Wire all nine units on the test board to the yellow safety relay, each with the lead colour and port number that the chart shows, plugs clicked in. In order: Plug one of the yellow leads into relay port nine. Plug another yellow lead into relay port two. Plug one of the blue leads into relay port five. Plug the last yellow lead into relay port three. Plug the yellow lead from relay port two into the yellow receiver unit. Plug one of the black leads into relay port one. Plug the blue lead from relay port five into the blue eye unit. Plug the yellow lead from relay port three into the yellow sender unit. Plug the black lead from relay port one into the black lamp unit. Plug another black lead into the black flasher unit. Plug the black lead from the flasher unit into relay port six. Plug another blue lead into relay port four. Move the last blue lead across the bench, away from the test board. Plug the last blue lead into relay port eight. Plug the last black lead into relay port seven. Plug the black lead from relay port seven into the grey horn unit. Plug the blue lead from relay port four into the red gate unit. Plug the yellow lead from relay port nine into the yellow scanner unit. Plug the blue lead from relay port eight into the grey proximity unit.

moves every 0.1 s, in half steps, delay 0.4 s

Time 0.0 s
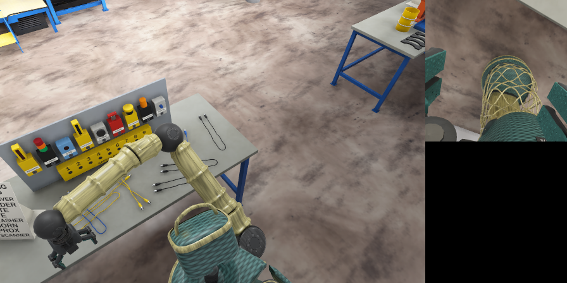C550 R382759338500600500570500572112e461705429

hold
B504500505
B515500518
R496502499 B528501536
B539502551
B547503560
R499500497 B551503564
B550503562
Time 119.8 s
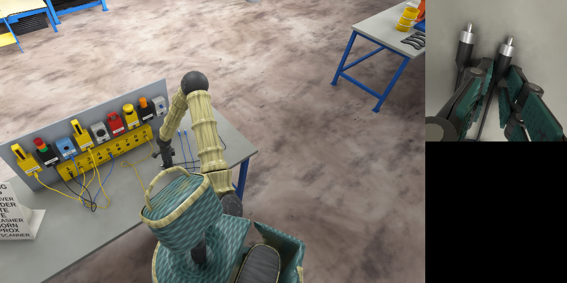C550 R437852502500600500484500599019e485685484

R498462499500502500500
R499436497500512500500
R498418499500524500500
R490418518500534500500
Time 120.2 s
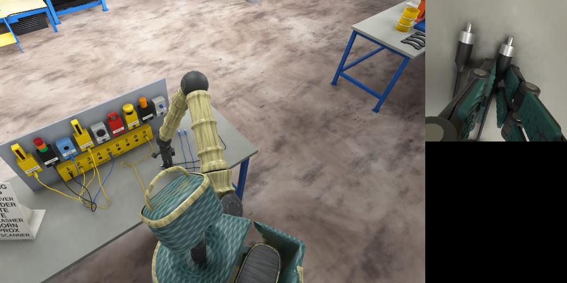C550 R437852502500600500484500599013e485685484

R482430541500542500500
R479440553500548500500e521480490
R478444555499550502500e514484490
R477446552499550502500e499482487
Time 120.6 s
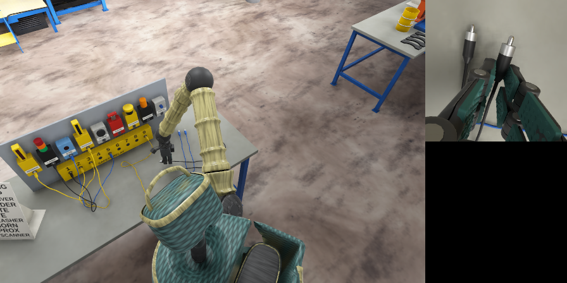C550 R437840503499600500493500600013e491676481

R474444550502550501500e487482487
R471446553503550499500
R470446555502548501500
R470450559502546501500
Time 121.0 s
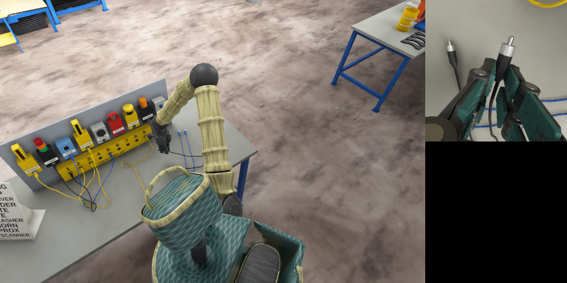C550 R433826513499600500527500596013e495671478

R465452563502544501500
R460464560502536501500
R460478553502526501500
R469490542502516501500
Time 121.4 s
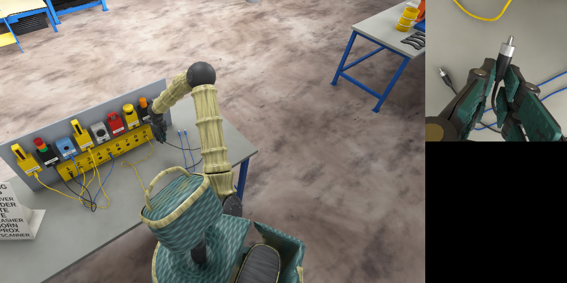C550 R427815524498600501560500580013e492667475

R480496530
R488498514
hold
hold
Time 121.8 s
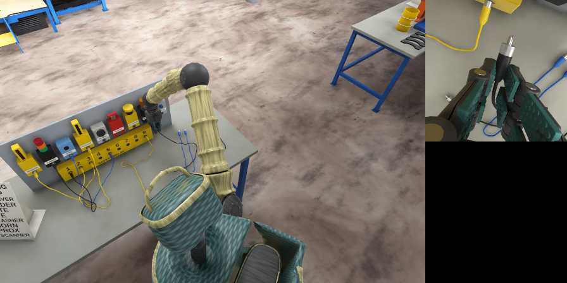C550 R419807537498600502579500561013e485669474

hold
R494498506
R486498510500502500500
R484498513502502501500
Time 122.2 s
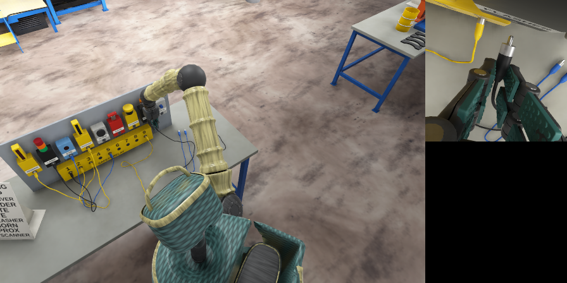C550 R416807541498600502581500559013e483671475

R486498514505500503500
R488496514507500504500
R488496514507500504500
hold
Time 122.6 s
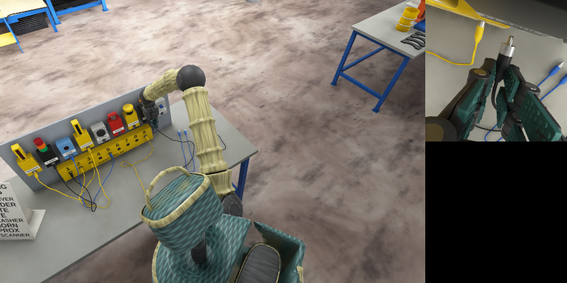C550 R415806543498600502581500558013e482672475

hold
R498494503
R501494498
hold
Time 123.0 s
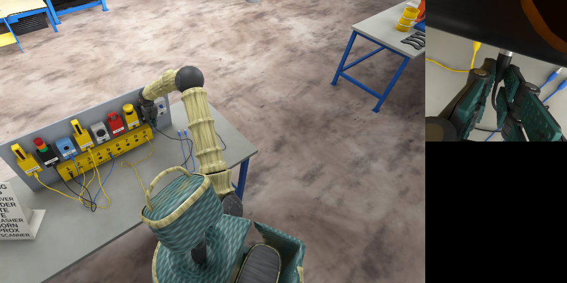C550 R413807545496600505581500558013e480673476

hold
R499494497502500501517
Re507498500
hold
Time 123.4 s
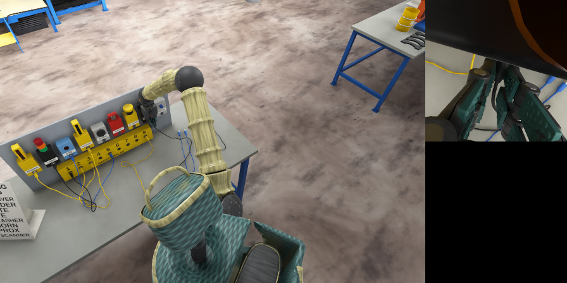C550 R413807546496600505581500558013e480673476

hold
hold
hold
hold
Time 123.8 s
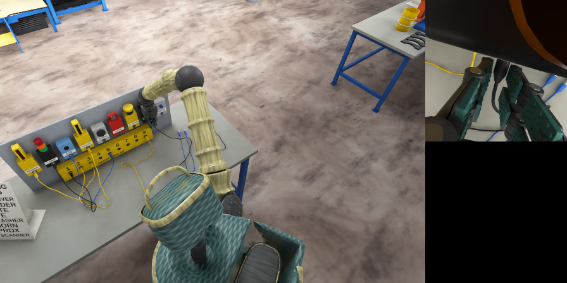C550 R412806546495600506581500558029e481672476

hold
R509490487
R522480471500498500500
R540470452500488500500
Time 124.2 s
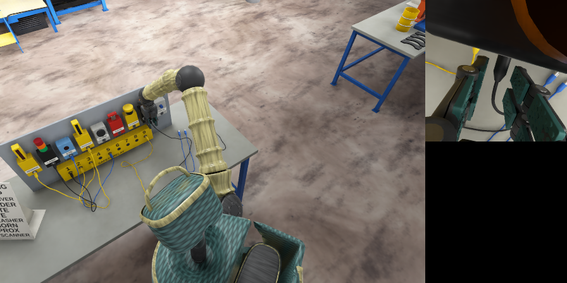C550 R413806546495600506581500558030e481672476

R556470434498474499500
R566480427499464497500
R566496427498456496500e579470490
R559512426498450496500
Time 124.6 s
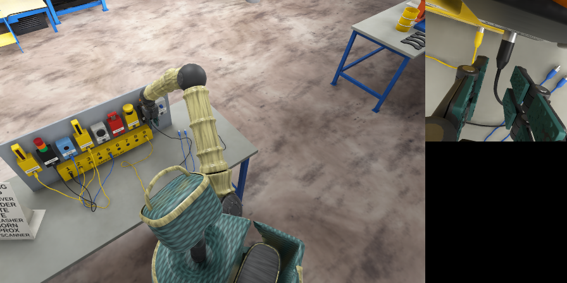C550 R416804542495600506580500560030e483669474

R549526427498446496500
R539536432498446496500
R527542434496446495500
R520550439498446496500
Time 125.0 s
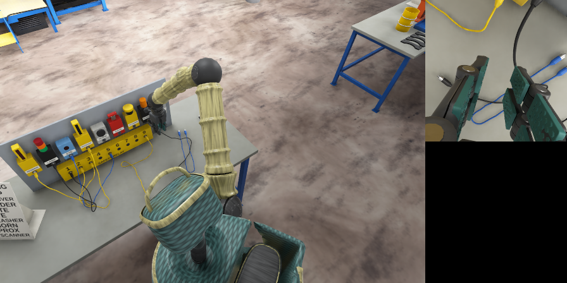C550 R429801526495600504560500580030e498660470

R513556441498446496500e507528522
R507560442498446496500e496530524
R504564440499448497500e481528521
R500564440501450498500e464526517
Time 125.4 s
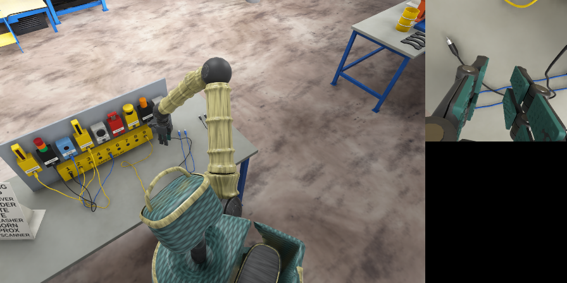C550 R437809512496600501524500597030e507660471

R499568441501454498500e454528515
R498568453499462497500e449530514
R498564467501472498500e449532514
R500550483500484500500e461526512
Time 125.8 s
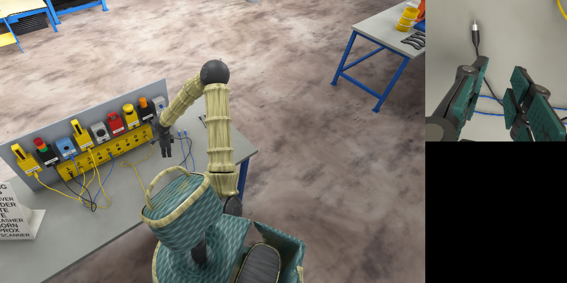C550 R438823500498600500484500599030e505666475

R499534490e474520509
R501516496e489512505
R501504498e499504502
hold
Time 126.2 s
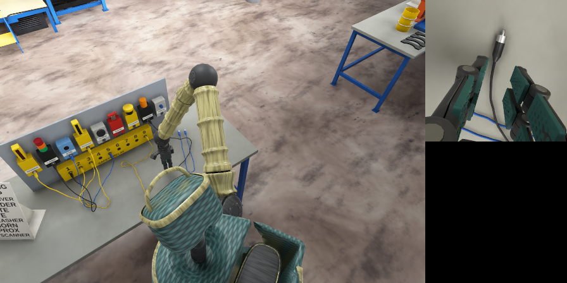C550 R438837491500600500459500591030e494672479

hold
R498514499
R498528499500502500500
R498542499
R498546499e461530508
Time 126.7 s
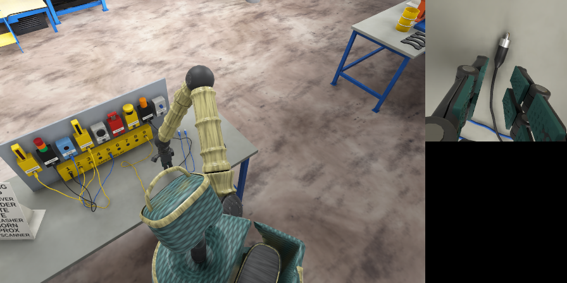C550 R438840490500600500458500591030e491675480

R499538497e469526506
R499522497e481516504
R499508497e490506501
Re496502499
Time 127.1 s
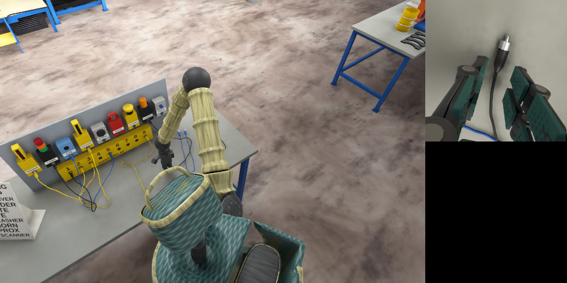C550 R438844490500600500459500591030e486678481

hold
R500500500
hold
hold
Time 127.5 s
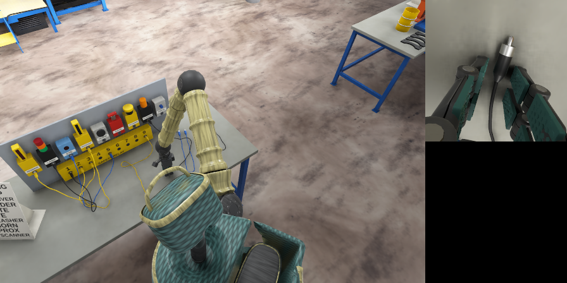C550 R438852490500600500459500591030e482682482

R500500500500502500470
hold
hold
hold
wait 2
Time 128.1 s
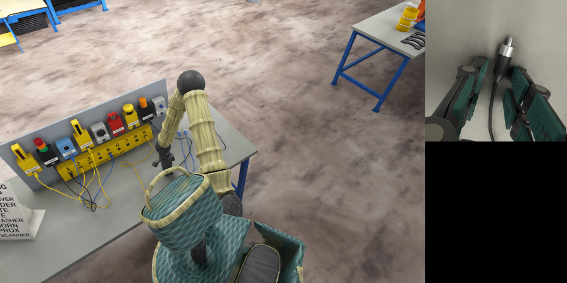C550 R437852490500600500460500592030e481682482

R499490497
R499470497
R499444497500506500500e539462488
R502416494500520500500e552442477
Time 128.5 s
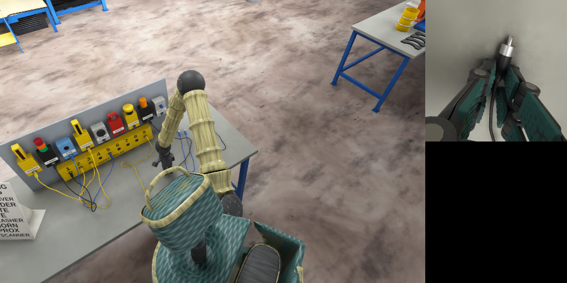C550 R438852490500600500460500592013e481682482

R485414497500532500500e535444473
R452434504500540500500e500466478
R422462512500546500500e465488484
R411484517498550499500
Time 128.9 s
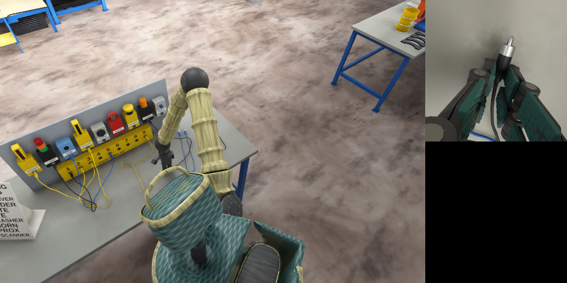C550 R437846490499600500462500592013e486678480

R410494516500552500500
R409496513501552503500
R408496511501552503500
R407498512501552503500
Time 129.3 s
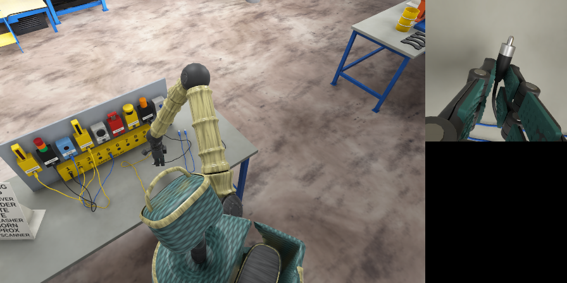C550 R426831492499600500494500600013e487669475

R405500516502552501500e425518476
R402502516502552501500e425524476
R401508518502550504500
R398516518502546504500
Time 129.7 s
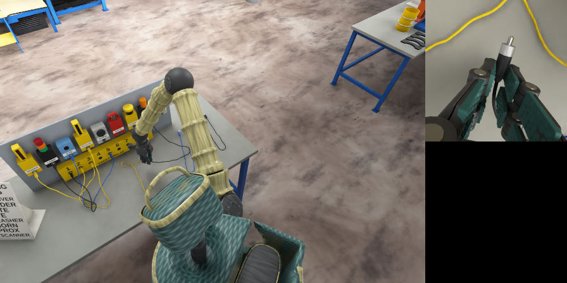C550 R407831495499600500533500594013e471672472

R411526525502540501500
R435532536502534501500
R459526540502524501500
R474512535
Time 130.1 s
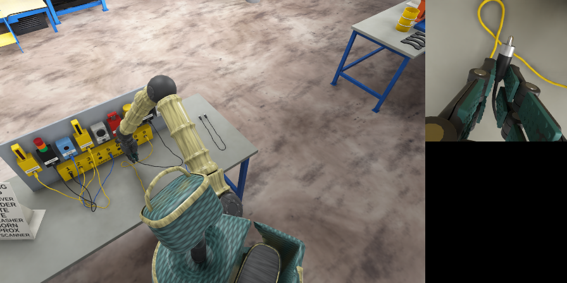C550 R385832499499600501566500575013e454677466

R484500523501502503500
hold
R500498500502500501500
hold
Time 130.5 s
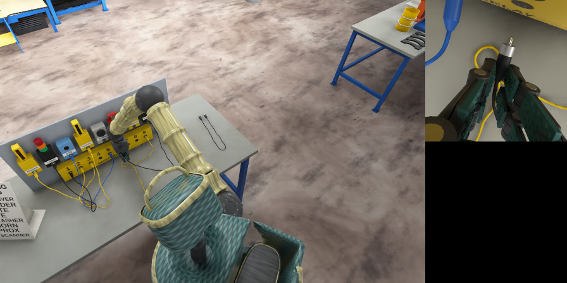C550 R372838506499600502581499559013e441688464

hold
hold
R493498507
R486498514500502500500
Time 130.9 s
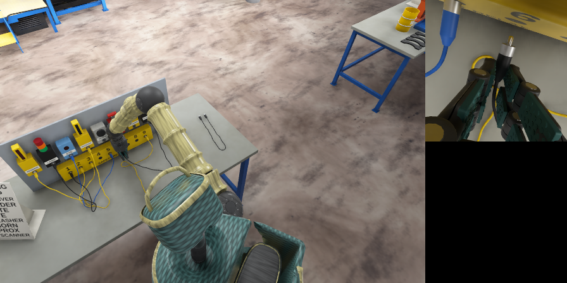C550 R371838508498600502581500559013e440690465

R484498516502502501500
R487498515505500503500
R490498515507500504500
R489496517507500504500
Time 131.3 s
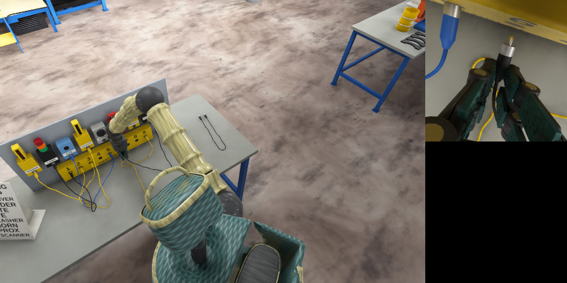C550 R370837509498600502581500559013e440691465

hold
hold
R498496503
R499494502
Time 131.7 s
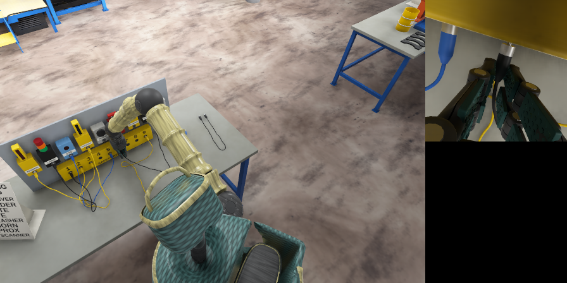C550 R368838512497600504581500559013e439692465

R500494500
hold
hold
R498496499502500501517
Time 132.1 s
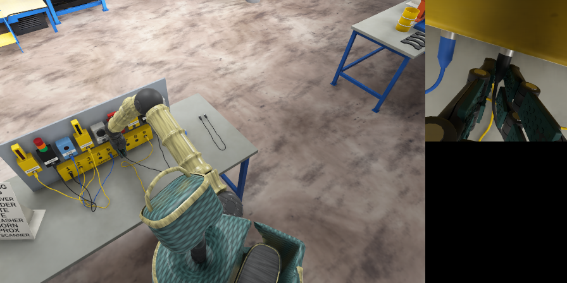C550 R367838513496600505581500559013e439693465

hold
R500496500
hold
hold
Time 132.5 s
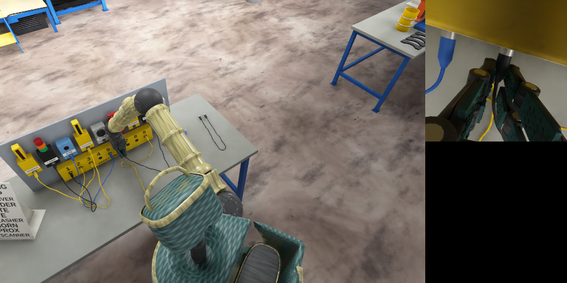C550 R367838513496600506581500559013e439692465

hold
R509488487e510484499
R518472473
R522440467500502500500
R522408467500504500500
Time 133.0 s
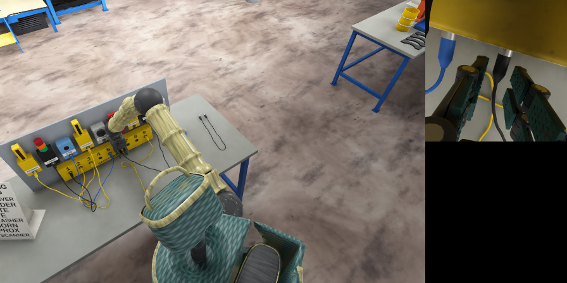C550 R367837513496600506581500559030e439692465

R515382478498506499500
R510374492498506499500
R529382517499508497500e559432487
R554398539498508496500e574446501
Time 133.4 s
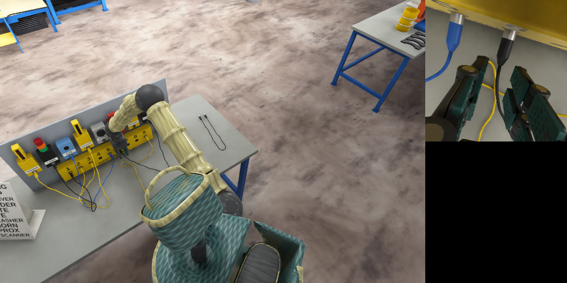C550 R370831509495600506581500558030e442684463

R579428555497508498500
R597458568497508498500
R605480573497510498500
R607492574497510498500
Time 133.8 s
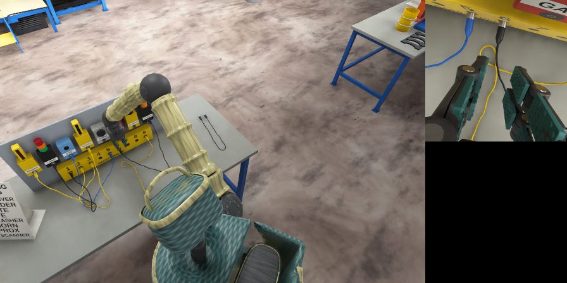C550 R374806507496600507584500554030e452667457

R607498574499510497500e573504535
R605498573499510497500
R604498575498510499500
R604500575498510499500
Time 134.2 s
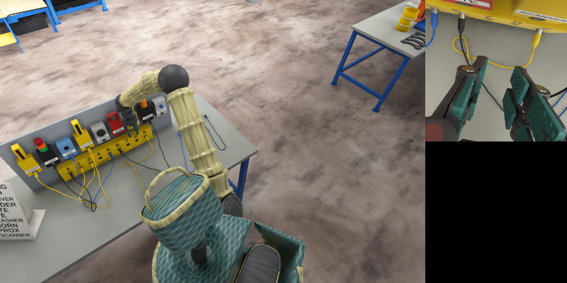C550 R391796519497600505587500550030e469661462

R604502575499510497500
R605504573498510496500
R600518570499510497500e557530534
R595540566499510497500
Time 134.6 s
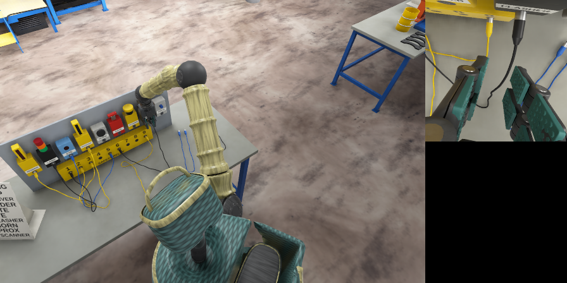C550 R416795537498600503591501542030e485662469

R575574553498508499500
R550602536498508499500
R522620517499508497500
R503622502501506498500e473574537
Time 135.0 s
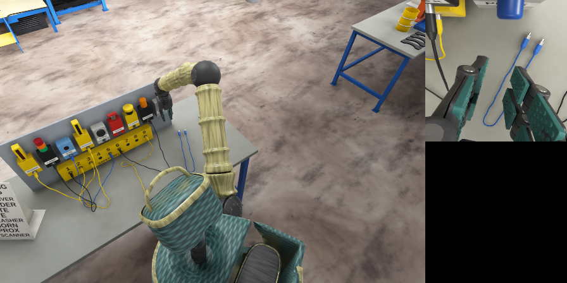C550 R438797553499600502594500535030e499667476

R494610494503504499500
R494592491502504501500
R494562491
R496538492
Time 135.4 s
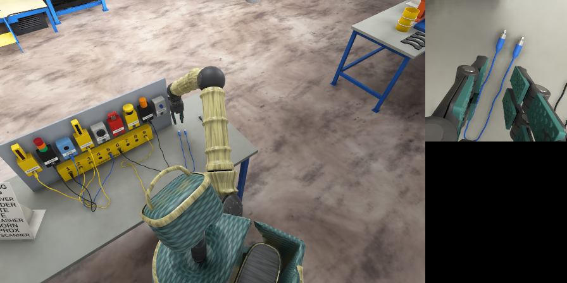C550 R450817562500600499596500530030e501681485

R496514492
hold
R496496492
hold
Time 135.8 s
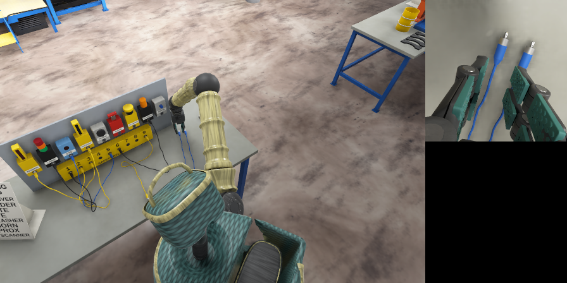C550 R451838562500600499596500527030e496693490

hold
hold
R498500496
hold
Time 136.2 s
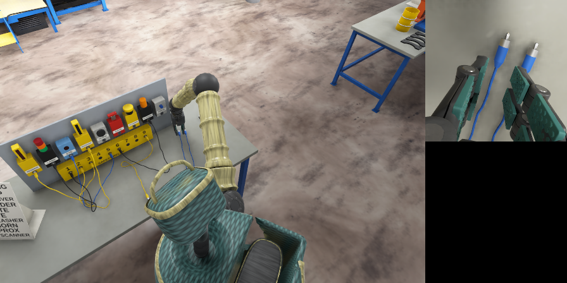C550 R450840561500600500596500527030e494693490

hold
hold
hold
hold
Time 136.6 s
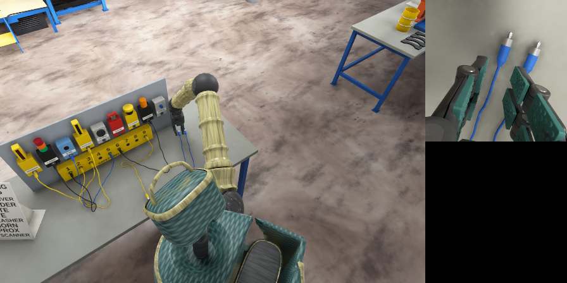C550 R450840561500600500596500527030e494693490

R503518507500502500500
R506534509
R506546506500504500500
R501544503
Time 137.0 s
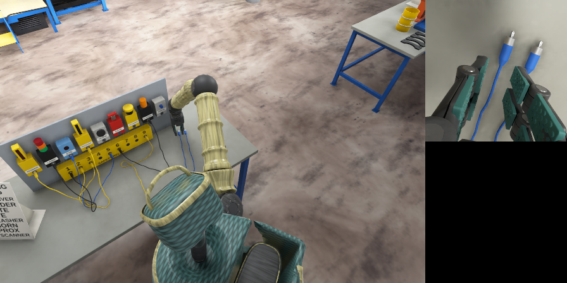C550 R449840560500600500596500527030e495694490

R500534500500502500500
R499522497
R499508494
R499502494
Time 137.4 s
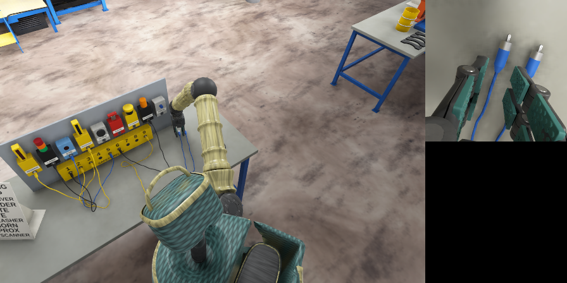C550 R450845562500600500597500526030e494700492

hold
hold
R499502494500500500470
hold
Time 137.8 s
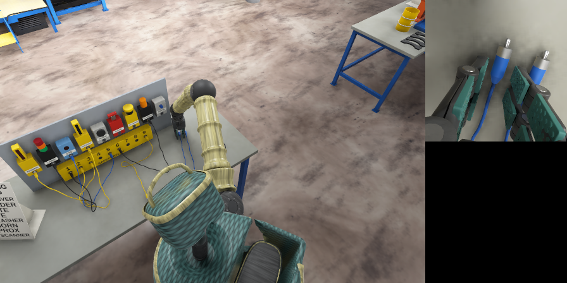C550 R451852563500600500597500524030e492703493

hold
hold
R504492498
R506476494
